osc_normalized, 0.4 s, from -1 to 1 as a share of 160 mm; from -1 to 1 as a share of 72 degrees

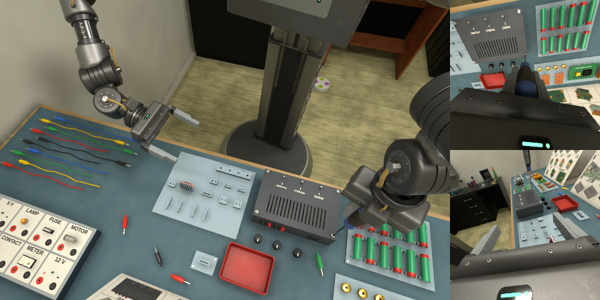R 512 -86 165, -11 96 -26, 99 11 0, 110. L 516 342 217, 0 1 -100, 16 99 1, 29. Base. Camera 777 200 719, -45 -28 -85, -50 86 -2

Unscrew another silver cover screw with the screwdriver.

[0.000, 0.000, 0.000, 0.000, 0.000, 0.000, -1.00, 0.000, 0.005, 0.038, 0.002, -0.004, 0.084, 1.00, 0.000, 0.000, 0.000]
